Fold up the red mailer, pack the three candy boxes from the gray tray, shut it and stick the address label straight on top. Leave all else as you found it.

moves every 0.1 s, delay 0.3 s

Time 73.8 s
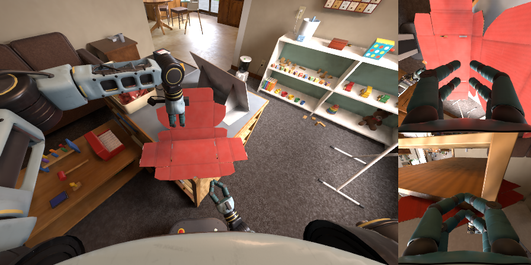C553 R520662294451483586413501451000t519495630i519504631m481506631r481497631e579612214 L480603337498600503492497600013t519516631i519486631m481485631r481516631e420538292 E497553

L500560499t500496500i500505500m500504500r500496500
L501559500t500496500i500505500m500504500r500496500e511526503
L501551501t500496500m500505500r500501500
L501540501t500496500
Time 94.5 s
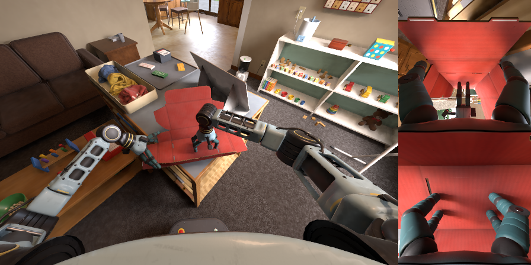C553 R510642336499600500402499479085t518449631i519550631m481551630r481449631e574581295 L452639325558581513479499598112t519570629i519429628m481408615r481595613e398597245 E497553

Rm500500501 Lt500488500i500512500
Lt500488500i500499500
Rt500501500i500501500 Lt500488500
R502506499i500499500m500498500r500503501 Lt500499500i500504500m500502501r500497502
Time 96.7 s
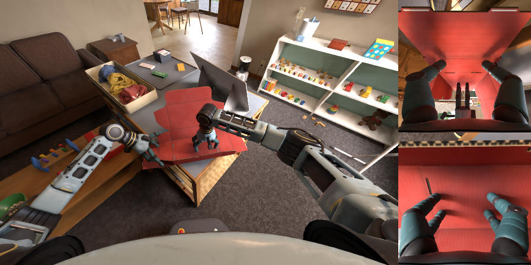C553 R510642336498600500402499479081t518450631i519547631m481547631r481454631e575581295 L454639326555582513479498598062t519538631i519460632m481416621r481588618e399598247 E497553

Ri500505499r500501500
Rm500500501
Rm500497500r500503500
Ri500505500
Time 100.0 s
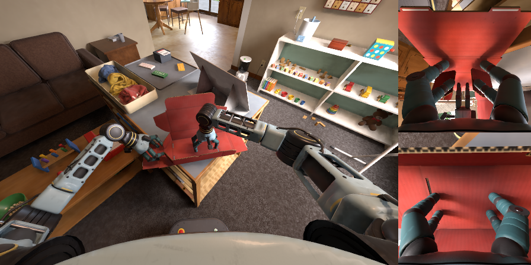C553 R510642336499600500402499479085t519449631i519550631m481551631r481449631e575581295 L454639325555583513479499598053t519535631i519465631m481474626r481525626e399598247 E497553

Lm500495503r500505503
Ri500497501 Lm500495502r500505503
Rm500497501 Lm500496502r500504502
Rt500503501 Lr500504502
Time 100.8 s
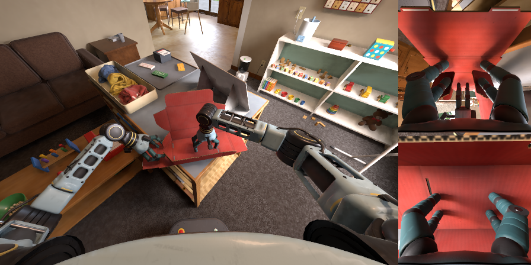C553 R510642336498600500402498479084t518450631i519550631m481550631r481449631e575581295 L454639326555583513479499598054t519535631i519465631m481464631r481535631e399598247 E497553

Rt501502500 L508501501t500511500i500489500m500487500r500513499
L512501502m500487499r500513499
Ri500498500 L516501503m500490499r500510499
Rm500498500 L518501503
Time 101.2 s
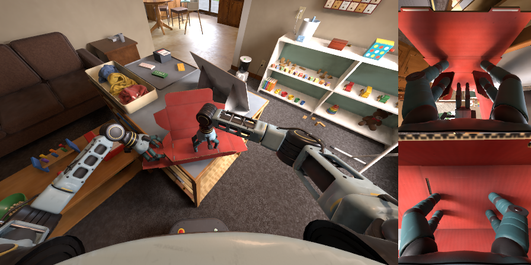C553 R510642336499600500402499479084t518450631i519550631m481550631r481449631e575581295 L454639326555583513479499598057t519537631i519464631m481462632r481538632e399598247 E497553

L519501503
Rm500499501 L519500503m500500499r500499500
R502505499500501500500m500499501 L519501503m500502500r500498500
Rt500502501 L519501503m500503500r500497500
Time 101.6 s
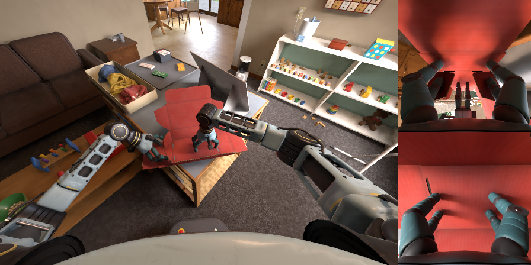C553 R510642336498600500402498478084t519450631i519550631m481550631r481449631e575581295 L458639326555583513479499598075t519546631i519454631m481449631r481551631e401599248 E497553

Rt500501501i500499501 L519501503m500503500r500496500
L517501503m500504501r500495501
Rm500499500 L514501503m500504501r500496501
Ri500501500m500499500 Lm500504501r500497501
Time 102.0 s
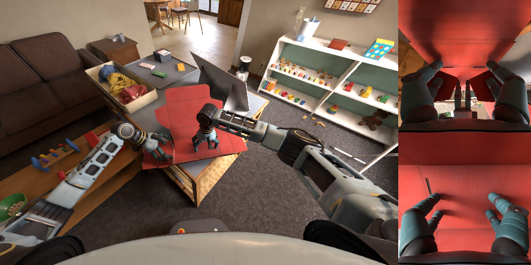C553 R510642336498600500402498479083t519450631i519549631m481550631r481449631e575581295 L464639328555583513479499598075t519546631i519454631m481449630r481551630e404600251 E497553

R501506499m500500499 L505501500m500503500r500498500
hold
Rt501500500 Lr500499500
Rm500501500
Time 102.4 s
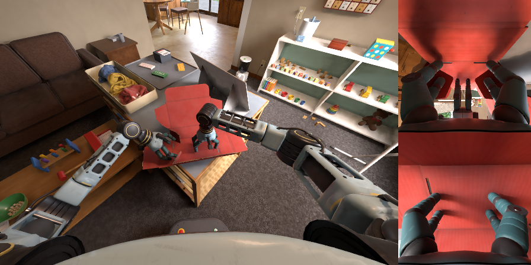C553 R510642336498600500402498479083t519450632i519549632m481550632r481449631e575581295 L468639329555583513479499598075t519546631i519454631m481453631r481546631e406601253 E497553

Ri500502500
L496500499t500489500i500512500m500512500r500488500
L488497497m500511500
Rt500499500 L476494495t500494500i500506500m500501500r500495500
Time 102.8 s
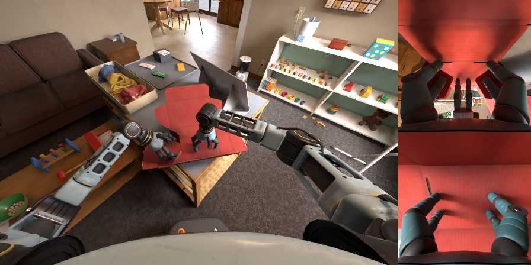C553 R510642336499600499402498479083t519450631i519549631m481550631r481449631e574581295 L469639328555583513479498598075t519546631i519454631m481456631r481545631e406601253 E497553

L466490493t500493499i500512499m500511499r500489499
Ri500503499 L462490492498498499500t500484497i500524495m500525495r500476495
L464492493494495497500t500477494i500535489m500537488r500465489
L470495494490492495500t500503501i500495501m500495501r500506501
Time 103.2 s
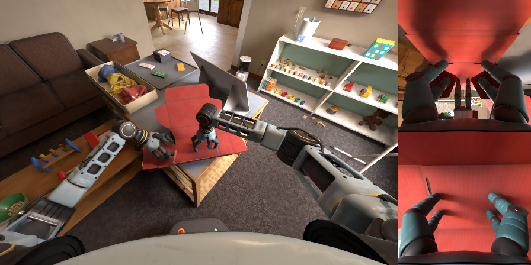C553 R510642336499600499402498479083t519450631i519549631m481551631r481449631e574581295 L464637327555583513479498598056t519536631i519464631m481463631r481535631e404600251 E497553

L475497495488490493500
Ri500500501 L480498495486488492500
Rt500499500i500499501 L482499496486487492500
L483499496485487492500
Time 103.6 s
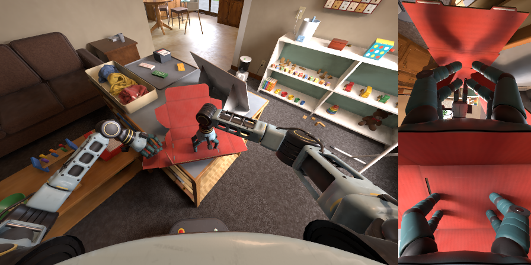C553 R510642336499600500402499479086t519449631i519552630m481550631r481449631e574581295 L452634325557581511473506596025t519524630i519482628m481483628r481517628e398596247 E497553

L485499496485487492500
Ri500498500 L486500496485487492500
L487500497486487492500
L486501497486487492500
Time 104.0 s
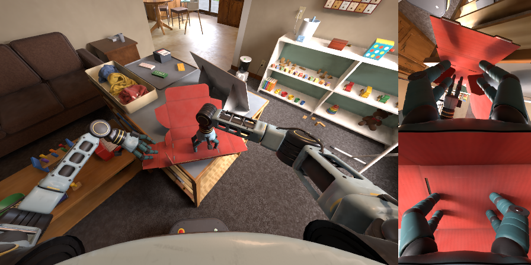C553 R510642336499600500402499479086t519449631i519552631m481550631r481449631e575581295 L446634323564577507461524589049t519533631i519468631m481468631r481532631e397595245 E497553

L486501497486487491500
L485501496485487491500
L484502495485487491500
Ri500498501m500501501 L482503495485487492500
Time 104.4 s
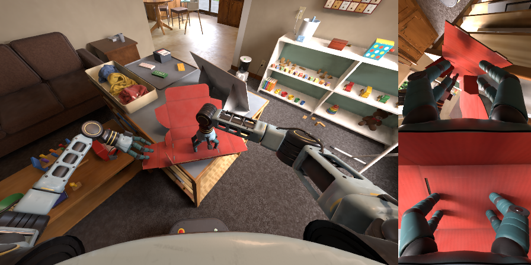C553 R510642336499600500402499479086t519449631i519551631m481550631r481449631e575581295 L442633322570571505452542577049t519533631i519468631m481467631r481533631e396595244 E497553

Rt500500499 L481505494486488492500
Rt500500499 L479507494486488492500
Rt501500500i500497500 L479509494486487492500
Rt500500501 L479511494485487492500
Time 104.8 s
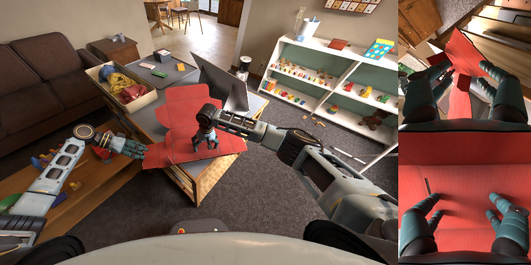C553 R510642336498600500402498479086t519449631i519551631m481550631r481449631e575581295 L436633320576564504447559560049t519533631i519467631m481467631r481533631e395595242 E497553

Rr500500501 L480513494485487492500
L482515495485487492500
Ri500499500 L485517496486487492500
Ri500501500 L490519497486487492500
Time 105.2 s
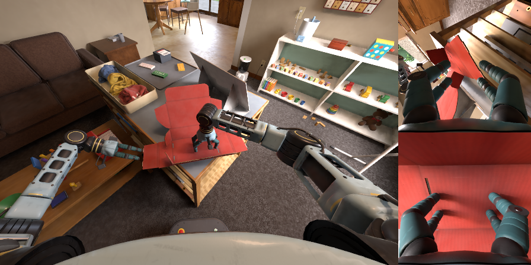C553 R510642336498600500402498479084t519449631i519550631m481551632r481449631e575581295 L429636318582557506446573541049t519533631i519467631m481467631r481533631e395595240 E497553

L494523497486487492500
Rm500500499 L499532498487488492500
Ri500501500 L502545499487488493500
L506552501488489493500
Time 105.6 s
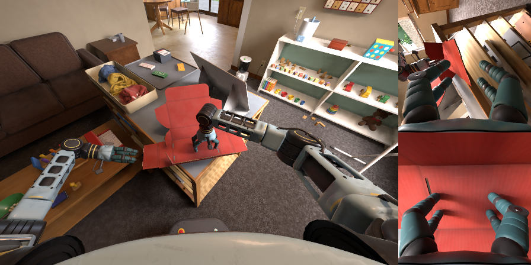C553 R510642336498600500402498479084t519449631i519549631m481551632r481449631e575581295 L424641317586550510449584520049t519533631i519467631m481467631r481533631e396596240 E497553

Ri500502500 L510550501488489494500
L515538502490491495500
L520523503
Rr500500499 L519511503
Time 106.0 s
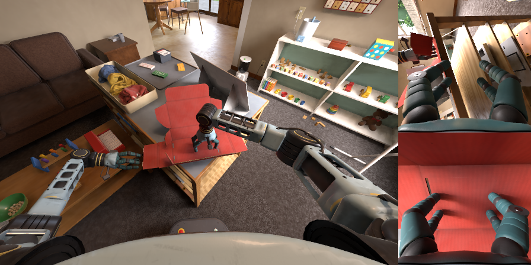C553 R510642336499600500402499479084t519449631i519550631m481551631r481449631e575581295 L425654317589543515456590501049t519533631i519467631m481467631r481533631e401600243 E497553

L513504503
hold
Ri500502500 L502501500
hold
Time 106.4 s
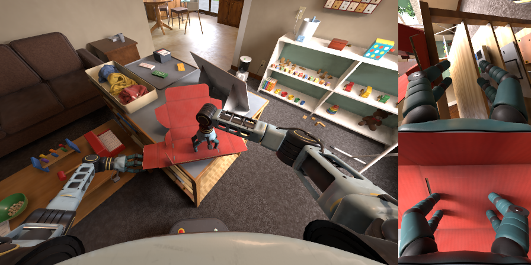C553 R510642336499600500402499479084t519450631i519550631m481551631r481450631e575581295 L431662318590541517460591492049t519533631i519467631m481467631r481533631e406603247 E497553

Ri500503501r500500501
hold
hold
Ri500503500 L501501501
hold
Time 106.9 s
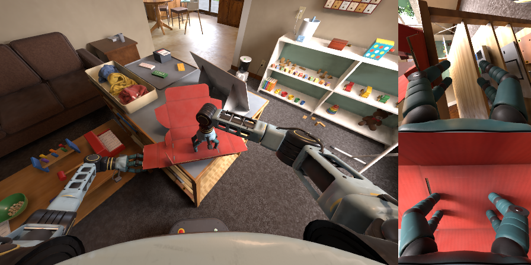C553 R510642336499600499402499479084t519450631i519550631m481551631r481449631e574581295 L432662318589541517459591492049t519533631i519467631m481467631r481533631e406603246 E497553

hold
L501501501
Rt500499500
L501501500
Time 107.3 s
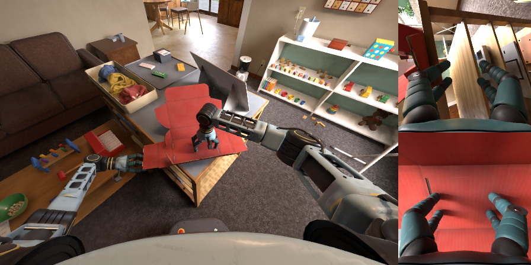C553 R510642336498600500402498479084t519450631i519550632m481551631r481449631e575581295 L432662318589541517459591492049t519533631i519467631m481467631r481533631e407603247 E497553

hold
Ri500504499 L501500500
L500494500
L500486500500500501500
L500475500e485494484
L501467500500500501500
L501463500499500502500
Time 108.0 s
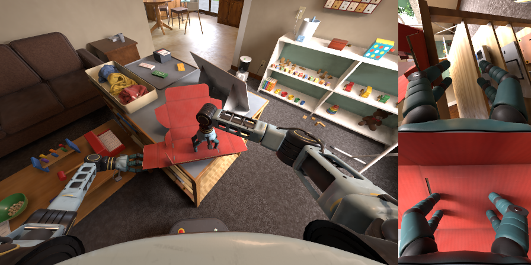C553 R510642336499600500402499479085t519449631i519551631m481551631r481449631e575581295 L432661319589541517459591492049t519533631i519467631m481467631r481533631e406603246 E497553

Ri500502500r500501500 L503461500499500502500
Rm500500501 L508460501499500503500
Ri500501500 L513460502499500504500
L518461502499500505500
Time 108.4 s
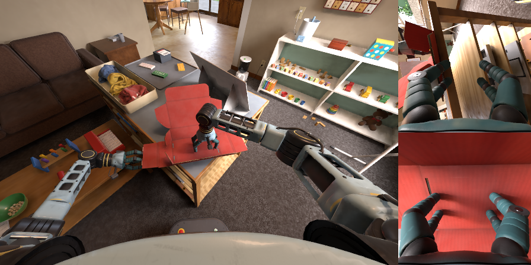C553 R510642336499600500402499479086t519449631i519552631m481551631r481449631e575581295 L432652319588543517458590492049t519533631i519467631m481468631r481533631e402601241 E497553

L520463503499501506500m500499500
Ri500499500 L525466503499501508500i500499500
L528469505499501509500
Ri500498500 L531473505498500512500
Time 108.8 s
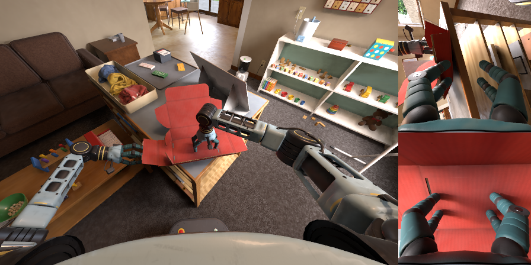C553 R510642336499600500402499479087t519449631i519552631m481551631r481449631e575581295 L435639319586548517453588490049t519533631i519468631m481468631r481533631e397598236 E497553

L532477506497500514500m500498499
L529482505497500513500
L524487505498500511500
L515492503499500507500m500498500
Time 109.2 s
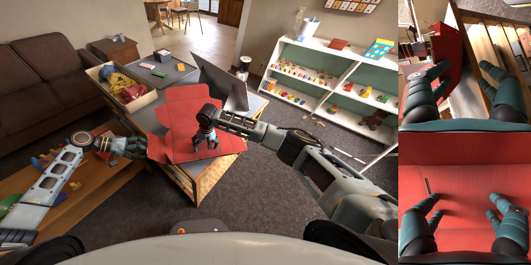C553 R510642336498600500402498479086t519449631i519552631m481551631r481449631e575581295 L443628321580557515444582489049t519533631i519467631m481468631r481533631e394595236 E497553

hold
Li500499500
Lm500498501
Rr500501500
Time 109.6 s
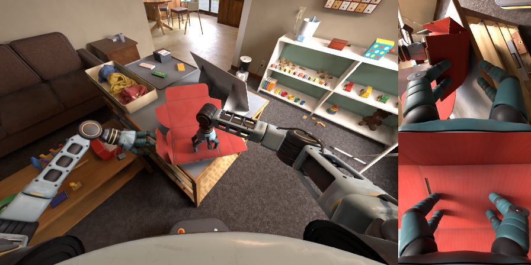C553 R510642336498600500402498479085t519449631i519551631m481551631r481449631e575581295 L451623322572568514433573486049t519533631i519467631m481467630r481533631e393593241 E497553

hold
hold
Rt500501500
L502501499
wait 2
Rm500500499 L502501500
Lm500499501
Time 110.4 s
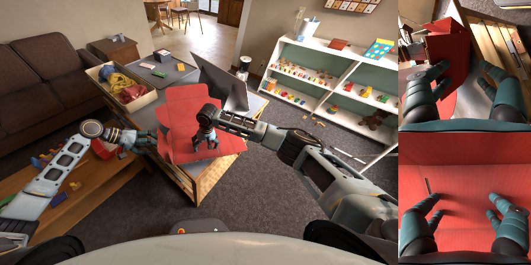C553 R510642336498600500402498479085t519449631i519551631m481551631r481450631e575581295 L451623322571569514433573486050t519533631i519467631m481467631r481533631e393593241 E497553

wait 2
Rm500500501 L504499500500500503500m500499500
Ri500500501 L508497501499500506500
L514495502498500510500
L518493503497500512500
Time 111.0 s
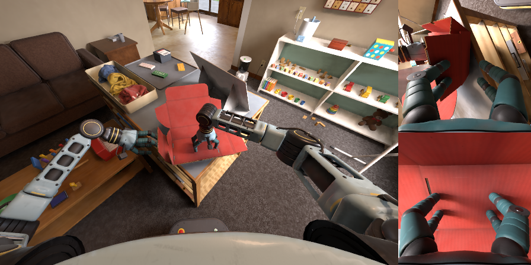C553 R510642336499600500402499479085t519449631i519551631m481551630r481450631e575581295 L452623322571569514433573486050t519533631i519467631m481467632r481533631e393593241 E497553

L520493503497500514500
L520493504497500515500
L519495504497500516500
L519496504497500516500
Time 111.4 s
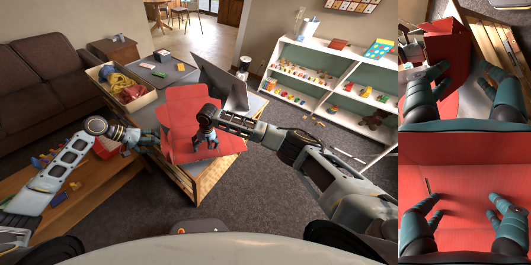C553 R510642336498600500402498479085t519449631i519551631m481551631r481450631e575581295 L455621323565575512426566485050t519533631i519467631m481467631r481533631e393592245 E497553

L519498504497500516500
Rm500499500 L518499503497500516500
L518501503497500516500m500498499
Rr500500501 L517502503497500516500
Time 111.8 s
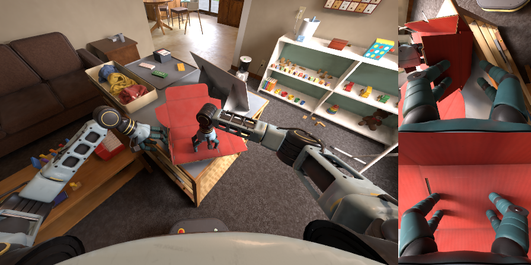C553 R510642336498600500402498479085t519449631i519551631m481551631r481450631e575581295 L460620324551586509416552483050t519533631i519467631m481467631r481533631e397591254 E497553

Ri500499500 L517502503497500516500
L516502502497500515500m500498500
L515503502497500515500
Rt499500501 L514505502497500515500
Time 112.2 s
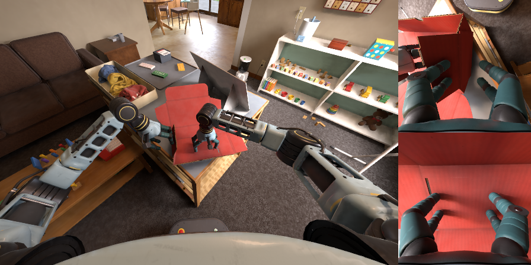C553 R510642336498600500402498479085t519449631i519551631m481551631r481450631e575581295 L465620325534594506408535481049t519533631i519467631m481467631r481533631e402591264 E497553

L512506502498500513500m500497501
L510506501498500511500e513491517
L506505501i500498501
Li500497501m500497501
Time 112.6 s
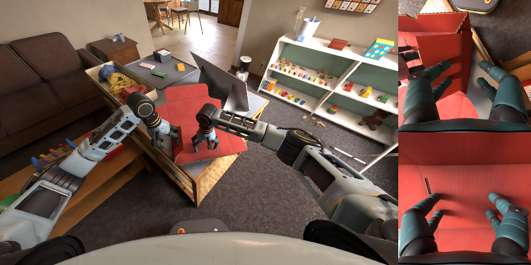C553 R510642336499600500402499479085t519450631i519550631m481550631r481449631e575581295 L469620326518598502404518480048t519533631i519468631m481468630r481533631e409589272 E497553

Rr500500499
hold
hold
Rt500500499
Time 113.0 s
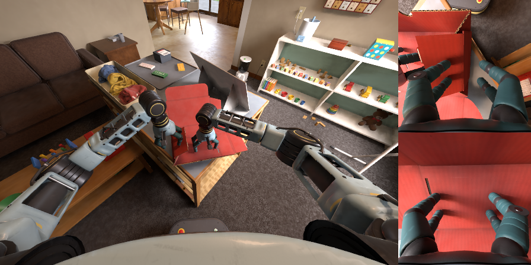C553 R510642336499600500402499480084t518450632i519550631m481550631r481449632e574581295 L471621327508600501402508479049t519533631i519468631m481467631r481533631e413587276 E497553

Rm500501500 L501503500500500501500
L502504500499500503500e502495505
L501505499499500505500i500498500m500499501
L500506499499500506500e501491508
Ri500500501m500499500 L498507499499500505500
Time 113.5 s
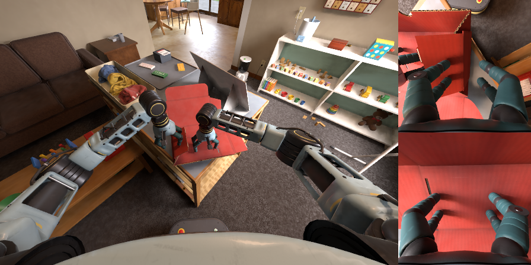C553 R510642336498600500402498480085t518450631i519550631m481551631r481449631e574581295 L471621327508600501402508480049t519533631i519467631m481466631r481533631e413587276 E497553

Rt501500501m500499500r500500501 L497508499499500504500
L496508499499500503500m500501500
L496507499499500503500i500501500m500502500
Rt500499500 L497507499m500503500
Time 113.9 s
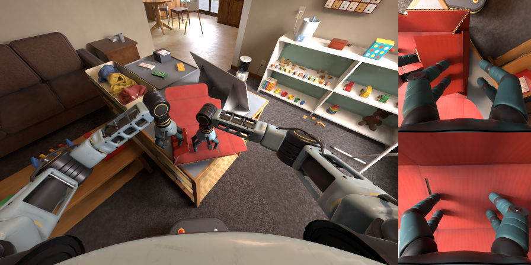C553 R509642336498600500402498480085t518450631i519551631m481551631r481450631e574581295 L471622327503600500402503480051t519533631i519466631m481465632r481533631e413585278 E497553

Ri500499500 Lm500504500
Li500502500m500504500
Rr500499500 Lm500504500
Ri500499500 Lm500503500
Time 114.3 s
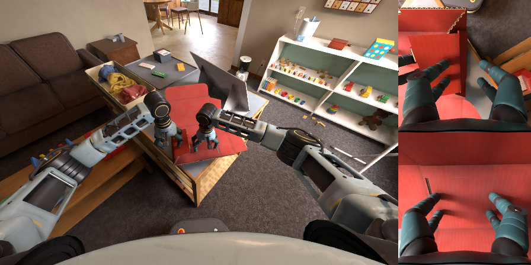C553 R509641336498600500402498479085t519450631i519551632m481550631r481450631e574581295 L470623327500600500402500480051t519533631i519466631m481464631r481533631e413584279 E497553

Rt500499500 Li500503500m500501500
Lt500506500i500497501m500493500r500506500
L500504499t500507500i500495501m500492500r500507500
Rt500499500m500501500 L502503500i500494501m500492500
L504502500i500494501m500494500e502495504
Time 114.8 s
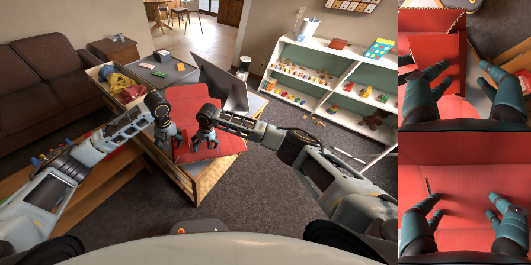C553 R509641336499600500402499479085t519450631i519551631m481550631r481449631e574581295 L470623327500600499402500479051t519533631i519465631m481468631r481533631e413584279 E497553

Rt500499500 L505501500i500494500m500495500
L506500500m500495500e501491506
L507501500i500494500
L507501501i500494500
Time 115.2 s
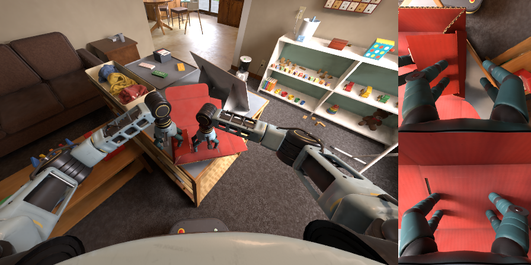C553 R510641336499600500402499479085t519449631i519550631m481550631r481449631e575581295 L470623326500600499402499479060t519540631i519463631m481462631r481539631e413584279 E497553

Rr500500499 L507502501
L506503501
Rr500501500 L505504500
L504505500
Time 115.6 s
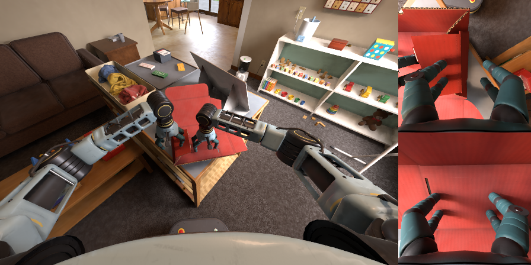C553 R510642336499600500402499479085t519449631i519550631m481550631r481449631e574581295 L472623327499600499402499480063t519540631i519461631m481459631r481539631e414582280 E497553

L503506500
L502507500
L501507499m500500499
Li500496499
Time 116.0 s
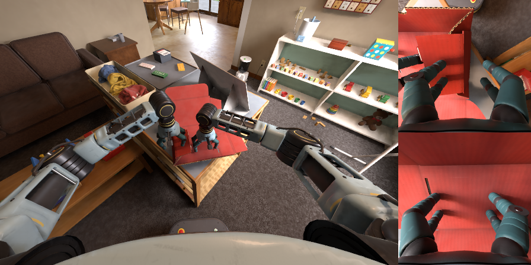C553 R510642336499600500402498479085t519449631i519550631m481550631r481449631e574581295 L473623327499600499402499480063t519540631i519460631m481459631r481539631e415582281 E497553

Lm500501500
Lm500502501
hold
Li500498501
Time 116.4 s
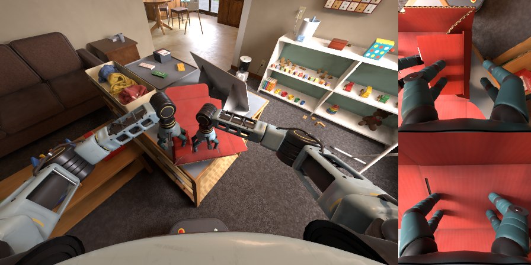C553 R510642336499600500402499479085t519449631i519550631m481551631r481450631e574581295 L473625327499600499402499480064t519540631i519459631m481458631r481539631e415583281 E497553

Li500502501m500501500
Ri500500501r500499500 Li500503501m500501500
L500505499i500504501
L499506499i500504500m500501500
Ri500500499 L498507499i500505500
Ri500500499 L497508499
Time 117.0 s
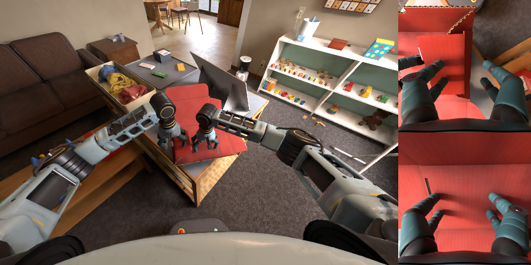C553 R509642336499600500402499479085t519449631i519550631m481551631r481450631e574581295 L474625327500600499402500480067t519540631i519457631m481460631r481539631e415583280 E497553

L496508498i500506501
L495508498i500507501
L494508498i500508501
Rm500499500 L494508498i500510501
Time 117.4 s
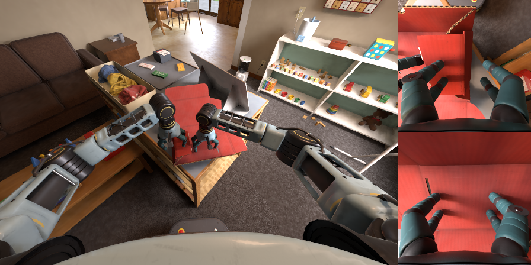C553 R509642336499600500402499479085t519450631i519551631m481551631r481449631e574581295 L473625327500600499402500480067t519540631i519457631m481459631r481539631e414583280 E497553

Rr500501500 L494508498i500512500m500504500
Rt501498500 Li500513500
Ri500500501 L496508499i500515500
Rm500499501 Li500516500m500506501
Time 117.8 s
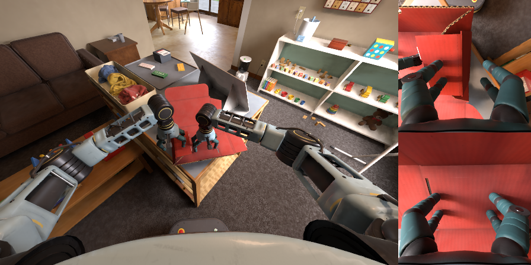C553 R509642336499600500402499479085t518450631i519551631m481551631r481449631e574581295 L472626327501600499402501479069t519540631i519454631m481457631r481539631e413584279 E497553

Li500516500
Rt500498500 Li500517500m500507501
Ri500499500
L496506499i500516500m500508500
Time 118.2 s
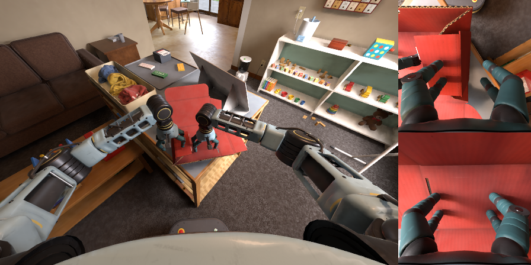C553 R509642336499600500402499479085t519450631i519551631m481551631r481450631e574581295 L472626327502600500402501479068t519540631i519455631m481457631r481539631e412584279 E497553

Rm500498500 L496503498m500508500
L495499498i500516499m500508500
L494492498m500506500
L493485498e495489504
Rr500499500 L491480498i500500501m500502500e491483505
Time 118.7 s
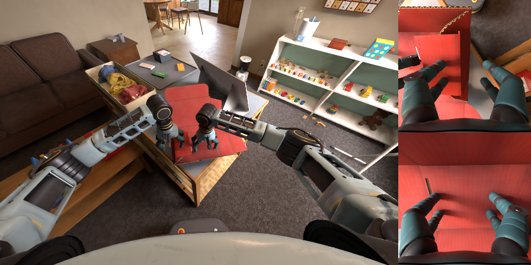C553 R509642336498600500402498479085t519449631i519551631m481551631r481450631e574581295 L471626327501600499402501479062t519540631i519461631m481461631r481539631e412584279 E497553

Rm500499500 L489479498i500490501m500501500e488479505
L488479498i500488501m500498500
L490478498m500496500e489480503
L493477498i500494500m500495500e491478504
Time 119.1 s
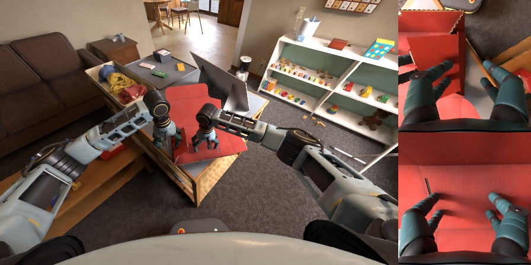C553 R509642336498600500402498479085t519449631i519550631m481550631r481449631e574581295 L469621326500600499402499480052t519540631i519471631m481466631r481539631e411581279 E497553

R502503499r500500501 L497476499i500495500m500496500e493474507
R502492499t499500500 L500476499m500497500e495473508
R502478499m500500501e505488505 L502476500i500498500e497474508
R502465499t500501500m500501500 L502479499i500500499
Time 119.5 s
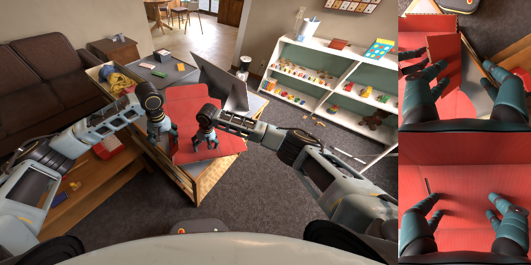C553 R510642336498600500402498479085t519449631i519550631m481550631r481449631e575581295 L466613325499600499402499480062t519540631i519462631m481462631r481539631e407575280 E497553

R501459498r500500499 L501483498e499481505
R501458498 L501490498i500501500
R500461499
R500472499
